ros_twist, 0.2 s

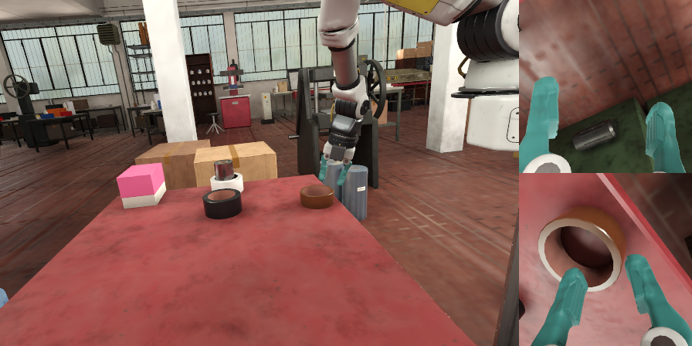R 35 -497 74, 8 -24 -97, -30 92 -25, 33. L 509 -14 317, 0 0 -100, 0 100 0, 72. Camera 708 -163 325, -72 -63 -29, -64 77 -9

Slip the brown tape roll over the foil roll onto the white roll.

right_twist: {linear: {x: 0.004, y: 0.006, z: -0.003}, angular: {x: 0.05, y: 0.02, z: 0.00}}
right_gripper: {position: 0.033}
left_twist: {linear: {x: 0.000, y: 0.000, z: 0.000}, angular: {x: 0.00, y: 0.00, z: 0.00}}
left_gripper: {position: 0.072}
